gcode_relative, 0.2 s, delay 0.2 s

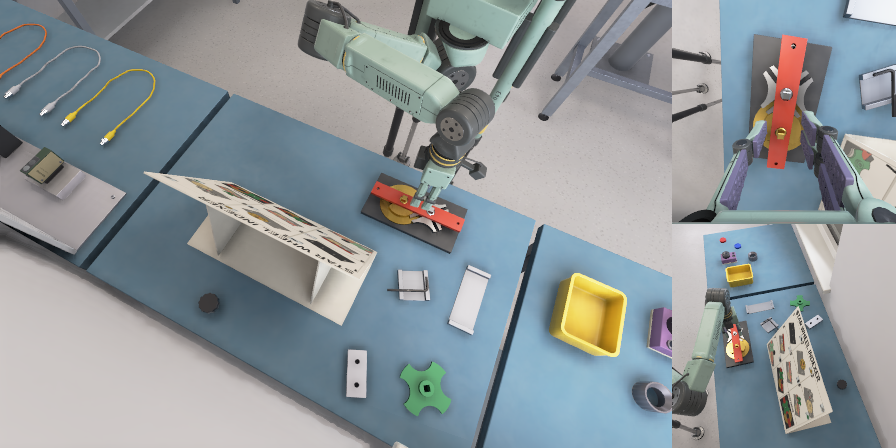R 564 130 108, 0 0 -100, 96 29 0, 44. Base. Camera 992 175 776, -34 -22 -92, -58 81 2

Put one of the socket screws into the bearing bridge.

G91 G1 X3.2 Y6.6 Z6.6 A0.0 B-0.1 C5.0 S43.7
